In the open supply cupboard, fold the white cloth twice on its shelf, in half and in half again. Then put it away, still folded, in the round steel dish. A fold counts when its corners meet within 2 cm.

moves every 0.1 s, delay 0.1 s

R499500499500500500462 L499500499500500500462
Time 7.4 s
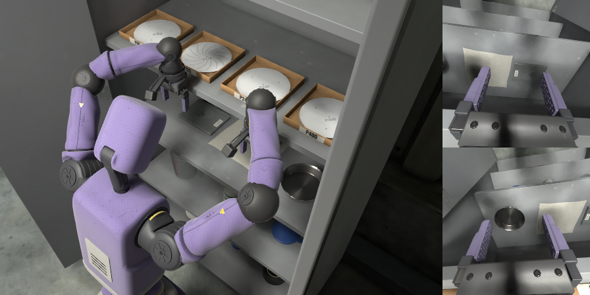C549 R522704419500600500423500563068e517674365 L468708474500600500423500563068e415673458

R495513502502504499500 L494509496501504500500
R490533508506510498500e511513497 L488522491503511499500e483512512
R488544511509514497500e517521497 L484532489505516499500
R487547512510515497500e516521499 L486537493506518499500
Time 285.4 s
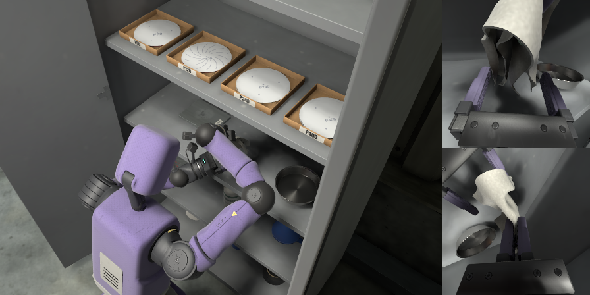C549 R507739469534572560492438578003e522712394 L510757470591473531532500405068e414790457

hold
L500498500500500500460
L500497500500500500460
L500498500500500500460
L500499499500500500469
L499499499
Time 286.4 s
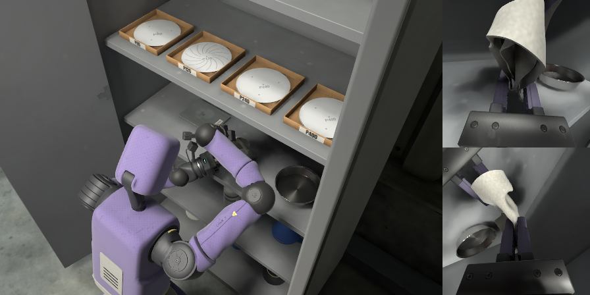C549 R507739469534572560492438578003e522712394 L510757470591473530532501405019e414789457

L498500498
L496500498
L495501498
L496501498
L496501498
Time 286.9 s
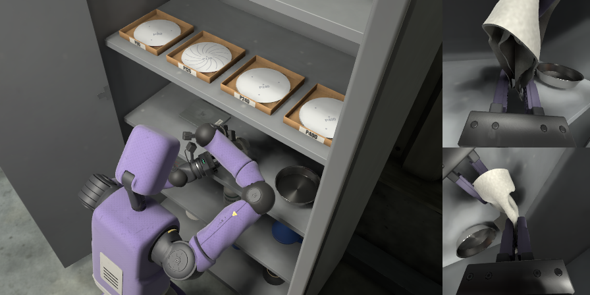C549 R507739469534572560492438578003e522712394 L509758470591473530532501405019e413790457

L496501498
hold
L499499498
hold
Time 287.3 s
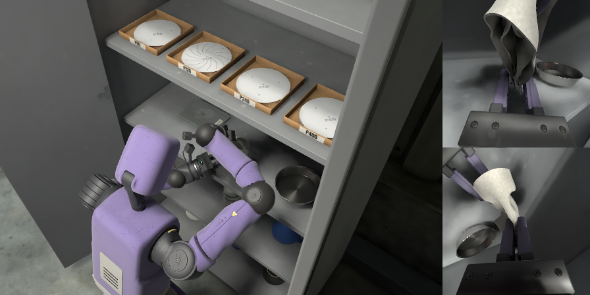C549 R507739469534572560492438578003e522712394 L508758469591473530532501405019e412790456

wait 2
L499499499500500500540
L499499499500500500540
L500499499500500500540
L500499499500500500540
L500499499500500500528
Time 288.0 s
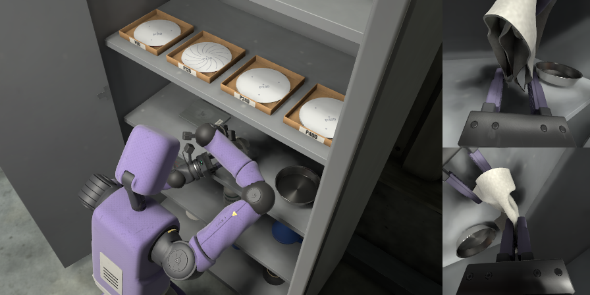C549 R507739469534572560492438578003e522712394 L508758469591473530532501405038e412790456

hold
L499499499
hold
hold
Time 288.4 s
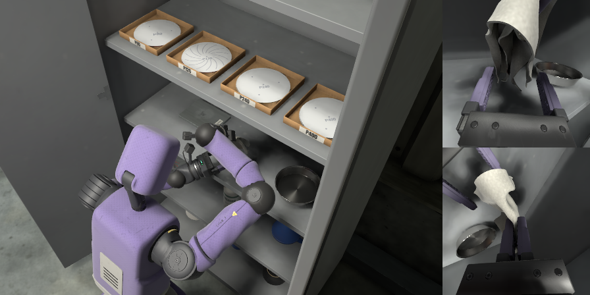C549 R507739469534572560492438578003e522712394 L508758469591473530532500405059e412790456

hold
hold
hold
L501499499500502500500
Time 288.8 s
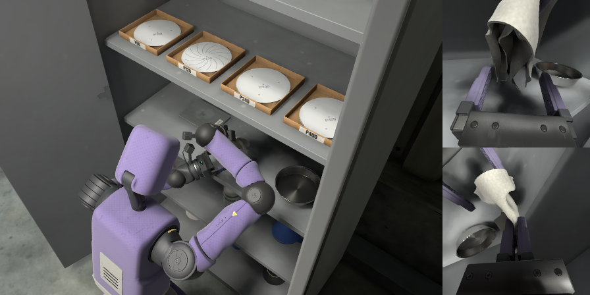C549 R507739469534572560492438578003e522712394 L508758469591473530532500405066e412790456

L502498499500506500500
L503497500500508500500
L503497500500509500500
L503497499500509500500
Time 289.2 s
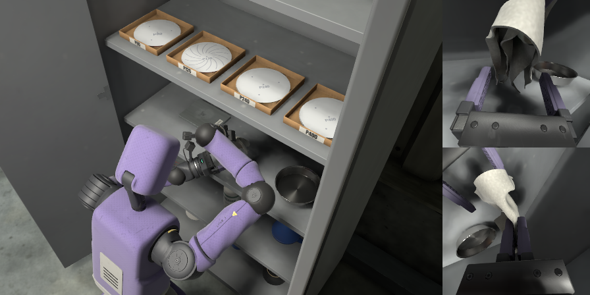C549 R507739469534572560492438578003e522712394 L509758469593473524525500403066e411788459

L503497500500509500500
L502497500500507500500
L501498499
hold
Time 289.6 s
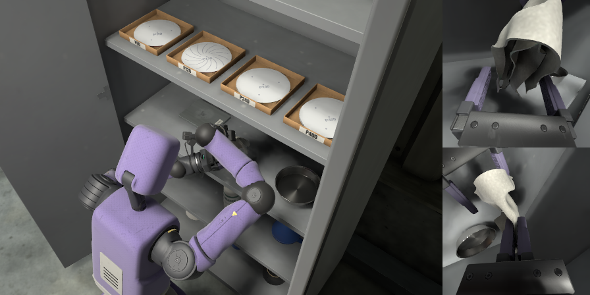C549 R507739469534572560492438578003e522712394 L510757470596473512512500401066e411784463

hold
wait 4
L499500499500500500460
L499500500500500500460
L499500500500500500460
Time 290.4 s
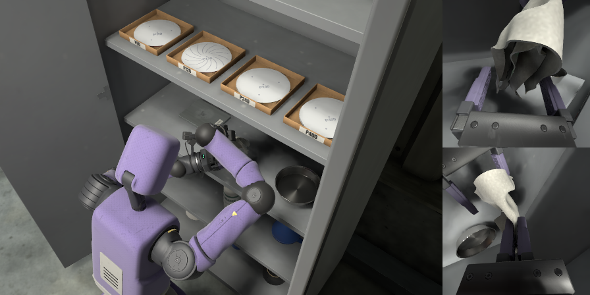C549 R507739469534572560492438578003e522712394 L510757470596473511512500401064e411784463

L499500499501500500467
hold
L500499499500500500493
hold
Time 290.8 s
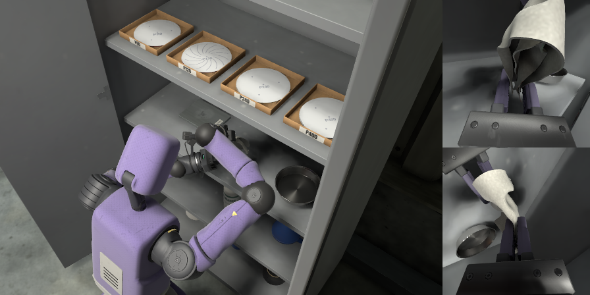C549 R507739469534572560492438578003e522712394 L510757470596473511512501401016e410784463

L499499499500500499503
hold
L500499498500500500500
hold
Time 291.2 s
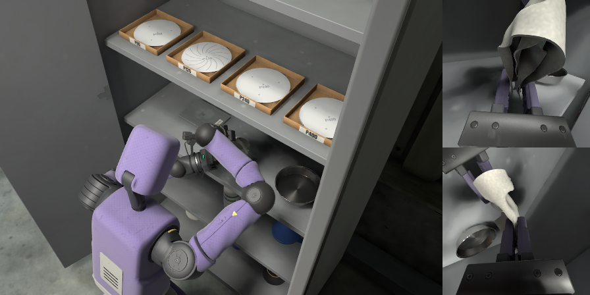C549 R507739469534572560492438578003e522712394 L510757470595472511512500401017e410784463

hold
L499499499
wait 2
L500499499500500500497
L500499499500500500496
L499500499500500500509
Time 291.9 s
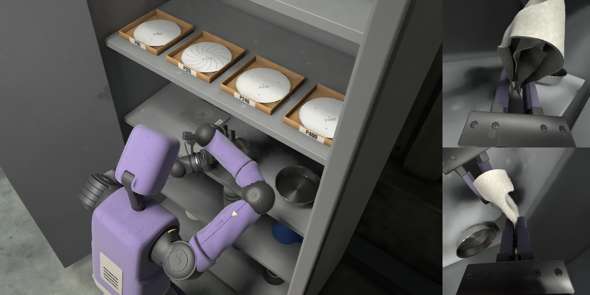C549 R507739469534572560492438578003e522712394 L510757470595472511512500401017e411784463

L499500499500500500497
hold
hold
L500499499500500500497
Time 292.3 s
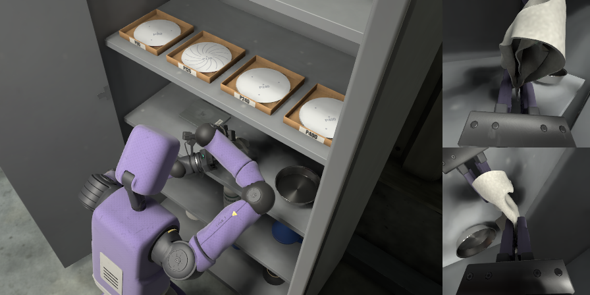C549 R507739469534572560492438578003e522712394 L510757470595472511512500401010e410784463

hold
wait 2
L499498498
hold
L500499499
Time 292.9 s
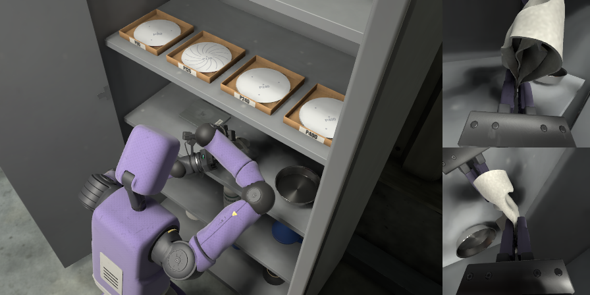C549 R507739469534572560492438578003e522712394 L510757470595472511512500401006e410784463

hold
hold
hold
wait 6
R502504497504498505500 L499503496499500505500
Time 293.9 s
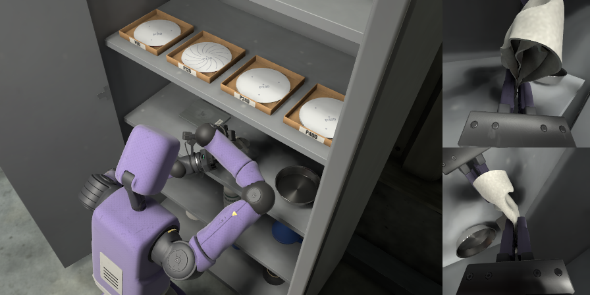C549 R507739469534572560492438578003e522712394 L510757470595472511512500401006e411784463

R505508495508497510500 L498508494498500510500
R506510495508496511500 L498509493497501512500
R505509496507496511500 L498509494496501512500
R504508497506497511500 L497509495495500511500
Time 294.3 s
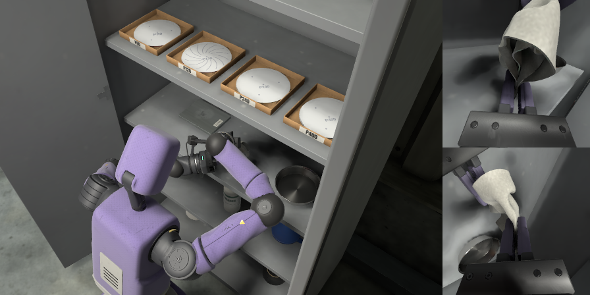C549 R509743467521569569498430571003e527717388 L510760468598487511511498401006e408778468

R504508498505498511500 L497508494495500511500
R504508498504498510500 L497507495495500510500
R503508499502498510500 L498507496494500509500
R502508501501498511500e504510496 L498506496492500509500
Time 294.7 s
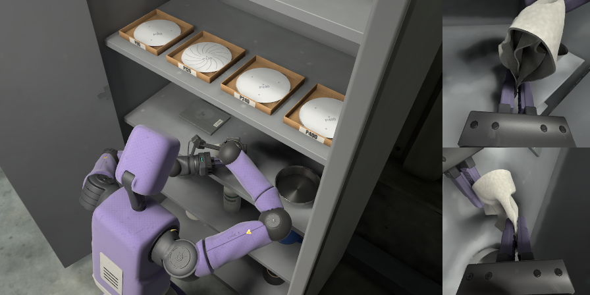C549 R511747467507567574507425566003e532724383 L509764466599503512512492401006e407770472

R502508503500498511500e503509498 L497506496491499508500
R501508504498497511500e502509502 L496506496489498507500
R500508504497497511500 L497505497487498507500
R499508505496497510500 L497504497486497507500
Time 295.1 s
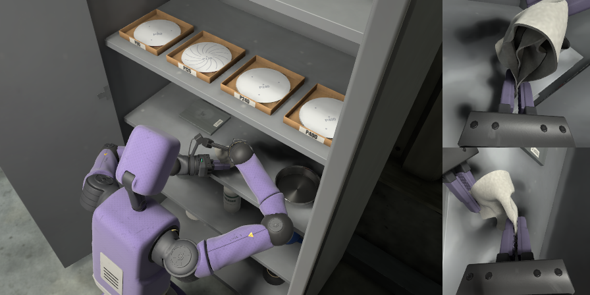C549 R512751469493568573517429568003e534728381 L507767465598517512516478404006e408767474

R499509506495497509500 L497504497485496506500
R499508506495496509500 L498503498485496505500
R499507506495496508500 L498502498486496504500
R499506505495496507500 L498501498487496504500
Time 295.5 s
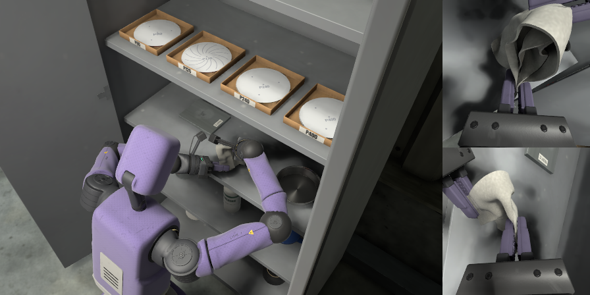C549 R512754472479571567523437574003e533731385 L507769464595529513524459412006e409764475

R499506504494496506500 L498501498488496504500
R498506504494496505500 L499501498488496504500
R498506504494495505500 L499501498488495503500
R498506504493495504500 L499501498488495503500
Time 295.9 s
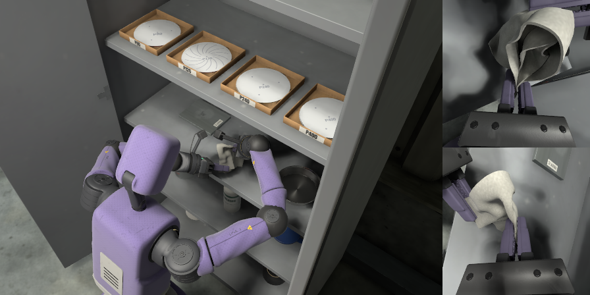C549 R512757474468574558523446581003e532734391 L506770464592537512533444424006e410764476

R498506504493495503500 L499500498488495503500
R497506504493495503500 L499500499489495502500
R497505503493495503500 L499500499490495501500
R498503501496497501500 L499499499494497501500
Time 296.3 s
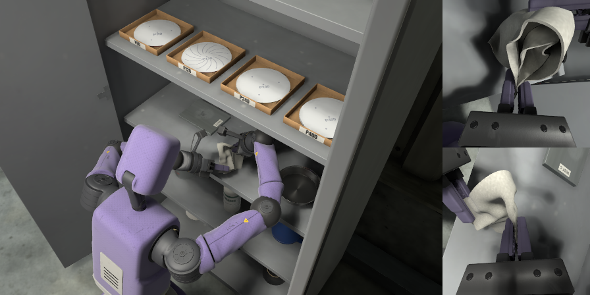C549 R512761477459578547519457588003e528735398 L506770464590543512540433437006e412764476

R499500499499499500500
R499499498
L500500498
hold
hold
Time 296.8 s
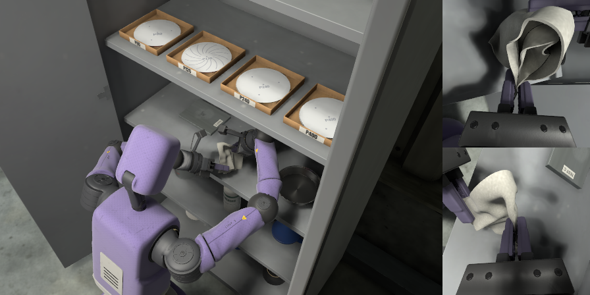C549 R511761477457579544517459590003e527735401 L506770463589544512542431440006e413764476

hold
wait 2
R500502502498500500500 L500500499495498500500
R500505505497500500500 L500501499490496500500
R499507505497500500500 L500502498489495500500
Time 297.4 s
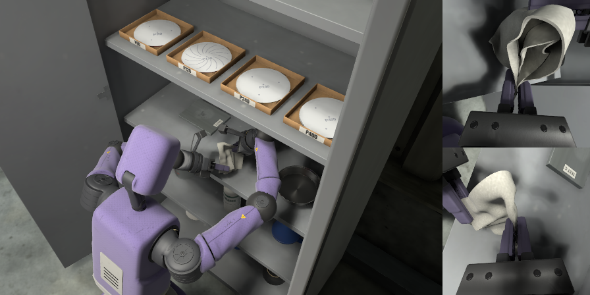C549 R512762478457580543517461590003e526735402 L506771463589545512543428445006e413764476

R498508504497500499500 L500502498489494500500
R498508503497500499500 L500502498489494500500
R499508503497500500500 L500502498490495500500
R499505501 L500501498494497500500
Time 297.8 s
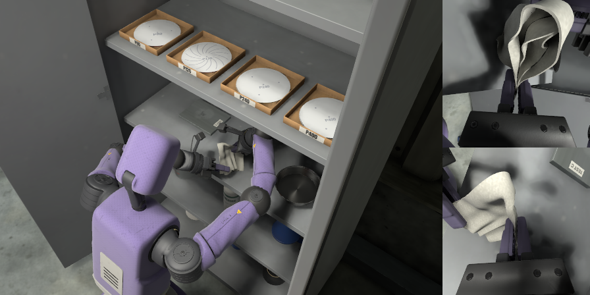C549 R511766481457582538516466592003e522736407 L506772463588547512547421462006e414766475

hold
L499499498
hold
R499499498500500500525
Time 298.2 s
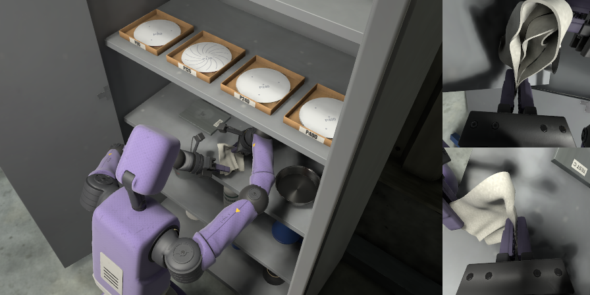C549 R511767481457582537516466593003e521736408 L506772463587547512548419466006e414767475

hold
R498499499
R498499499 L500500499499499500500
R499498499
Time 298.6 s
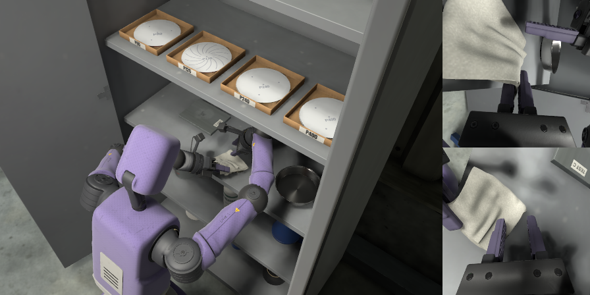C549 R511766482457582537516467593028e521736409 L506772463587547512548419466006e414767475

R499497498 L499499499499499499500
R499496498 L499499499498499499500
R500493498502501502500 L500500499498499500500
R500489498503502505500 L500500499498499500500
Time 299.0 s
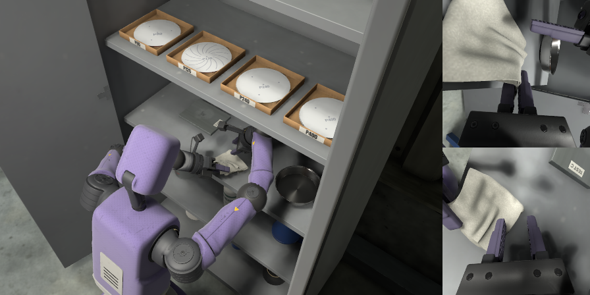C549 R511765482457582538517466593028e520735409 L506772463588547512548418469006e414767474

R500486498504502506500 L500500498497498500500
R499486498504502507500 L499500498496498500500
R502490496504502507500 L499500499496498500500
R506494493503503505500 L500500499495497500500
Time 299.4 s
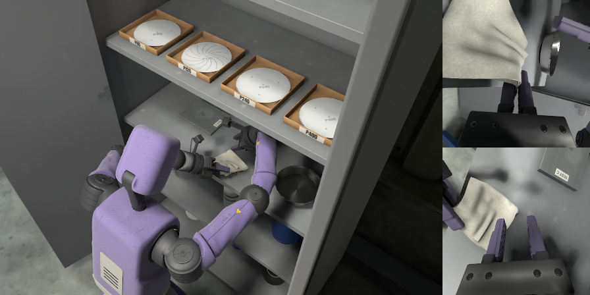C549 R512760482451575544523463590028e521735408 L506773463587547512549417474006e415768474

R511496489503502504500 L500500498495497500500
R517496484503502504500 L500500499495497501500
R521497480502502503500 L500501499494497501500
R523498479502501501500 L499500499494497500500
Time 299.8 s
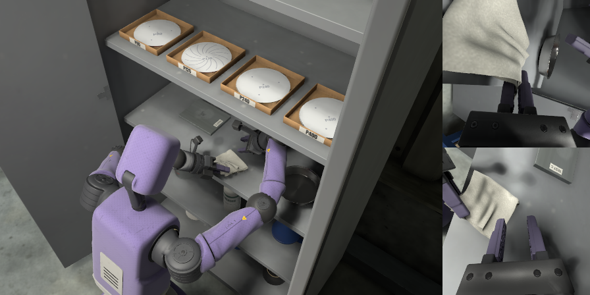C549 R518758477448570549529461587028e526737402 L507773463586549512551415484006e415768474

R515499486 L499500499496498500500
R504500494
hold
hold
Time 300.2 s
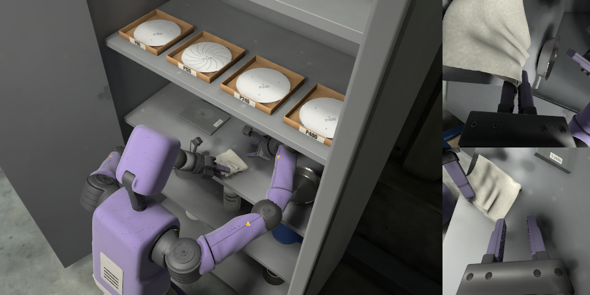C549 R524758473448569550529460587028e529737397 L507774463586550511551415489006e416769474

L499499499
hold
hold
R497500498
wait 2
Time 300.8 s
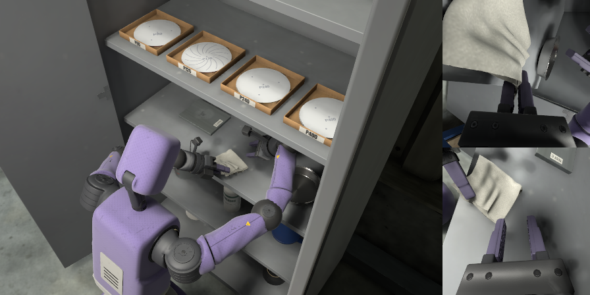C549 R524758473448569550529460587028e529738397 L507773463586550511551415489006e416769474

R499499498500500501500
Re497504507
Re496511507
Re495514509
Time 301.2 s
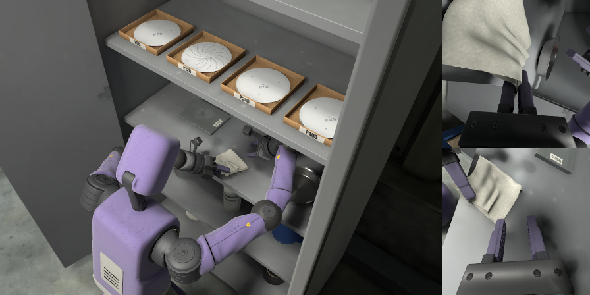C549 R524758473447569550530460587028e529738398 L506774463586550511551415489006e416769474

Re493516510
Re492515511
Re492511511
Re491510512
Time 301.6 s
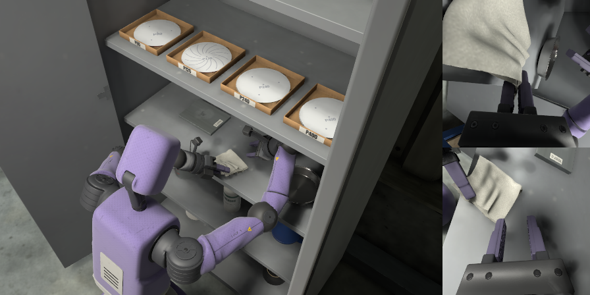C549 R524758473447569550530460587028e527745401 L507773463586550511551415489006e416769474

Re490509513
Re489508513
Re488507513
Re489505511
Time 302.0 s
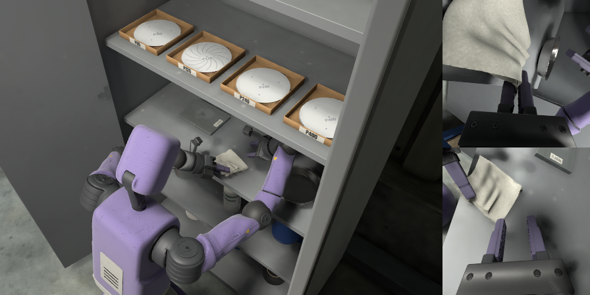C549 R524758473447569550530460587028e524750405 L506773463586550511551415489006e416769474

hold
hold
hold
R495497499505504497497 L499498496497497498500
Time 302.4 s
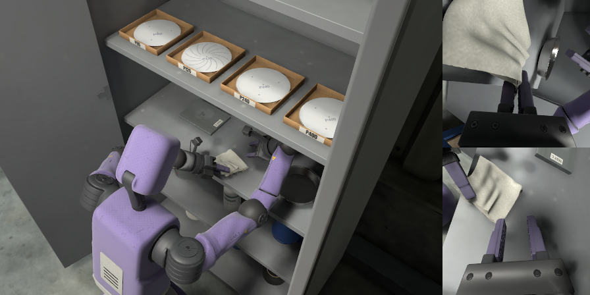C549 R524758473447569550530460587028e522752407 L506773463586550511551415489006e416769474

R490495499510507496500 L499497494493495495500
R488495496511507496500 L499497493492495495500
R489496494511506497500e502522486 L499498493492496495500
R490497493511505497500 L499498493493496495500
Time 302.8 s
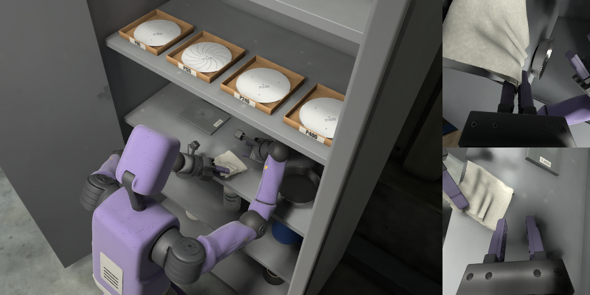C549 R520756472457564563535447577025e522760404 L506773461588546512546411501006e416771472

R490498491511504497500 L499498493493496496500
R490498490510504497500 L499498494494497496500
R491499488509504498500 L499498495494497496500
R491500484509502498500 L499498495494497496500
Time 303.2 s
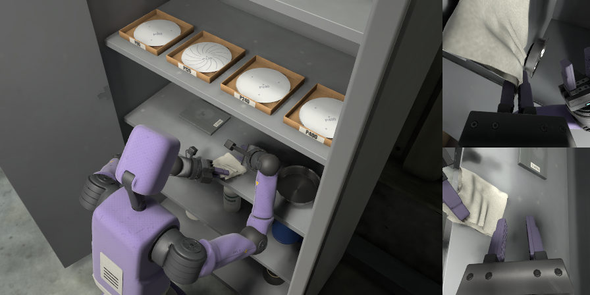C549 R516756469465555576537434565025e522770397 L506772459590541512540409512006e415775470

R492502479509501498500 L500498496496498497500
R492503473509499498500 L500498496497499498500
R494505468509498499500 L499498497497499498500
R495506466509497499500e492522471 L499499498498499498500
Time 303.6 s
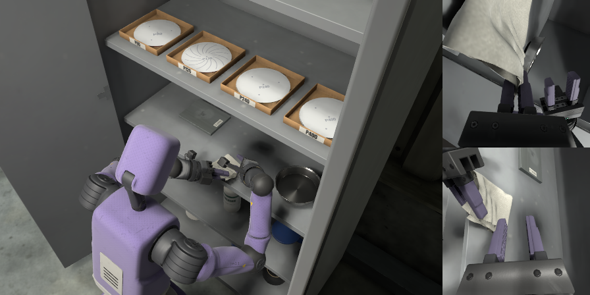C549 R513757458467545583535424555025e521779387 L506771457592538512536409520006e415777469

R496507469508496499500e490520474 L499500498499499499500
R497507476507495500500e489515478
R498507483506496500500
R498508491505497499500
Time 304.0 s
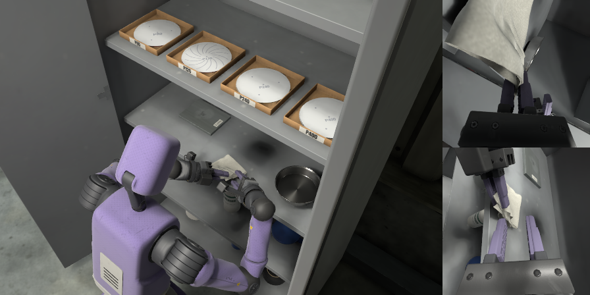C549 R512760446463534586532417546025e517787375 L506771457592537513534409522006e415778468

R498509497505497499500
R498509499505497500500
R499509499504498500500
R499510499504498500500
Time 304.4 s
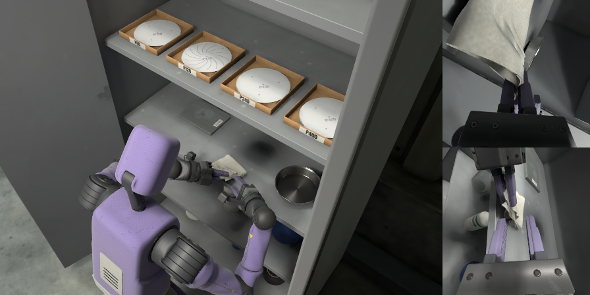C549 R511764445460528587530414541025e512791370 L506772457592537513534409522006e415778468

R498512499504498500500
R497512500503498500500
R497511500502498500500
R498507500
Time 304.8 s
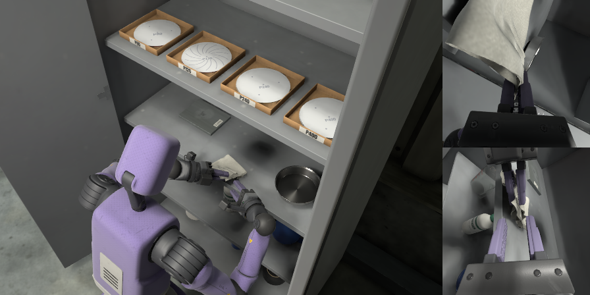C549 R511769445457523587529412537025e507794368 L506772457592537513534409522006e415778468

hold
hold
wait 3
R500499500500499499500
hold
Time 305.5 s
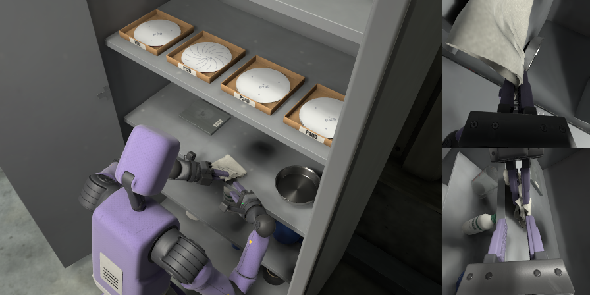C549 R510771445457523587528412537025e506795367 L506772457592537513534409522006e415778468

R500499500500500500500
hold
hold
R496500503502502501497
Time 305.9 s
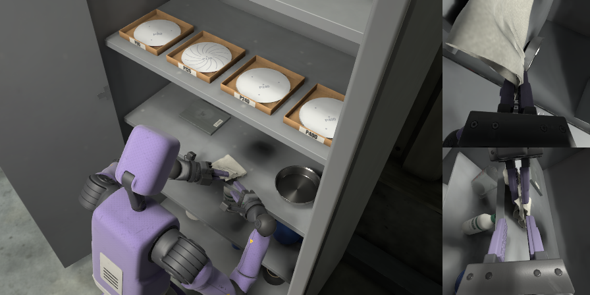C549 R511771445456523587528411537025e507795368 L506772457592537513534409522006e415778468

R493500506504504501500
R493500507505504501500
R494500506504503501500
R494500505503503501500
